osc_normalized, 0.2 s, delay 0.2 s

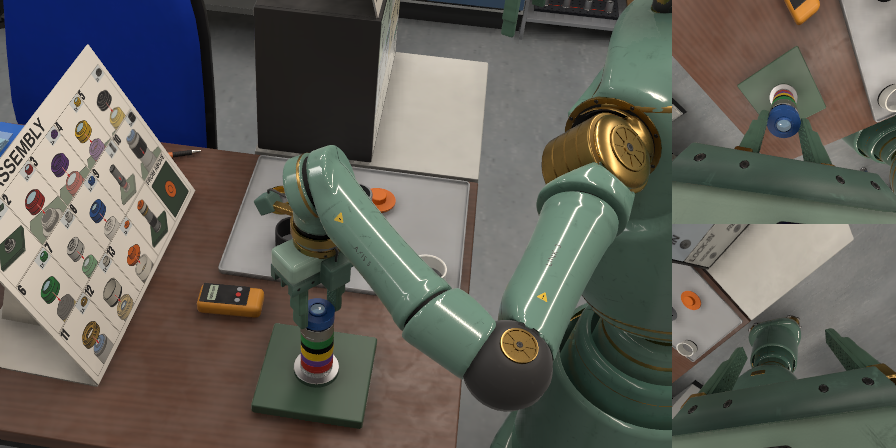R 380 -158 263, 0 0 -100, 0 -100 0, 110. L 355 485 141, 0 0 -100, -34 -94 0, 42. Base. Camera -87 1172 1032, 39 -63 -67, -84 -54 3

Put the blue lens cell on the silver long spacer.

[0.000, 0.000, 0.000, 0.000, 0.000, 0.000, -1.00, 0.002, 0.001, -0.013, 0.000, 0.000, 0.000, 0.34, 0.000, 0.000, 0.000]
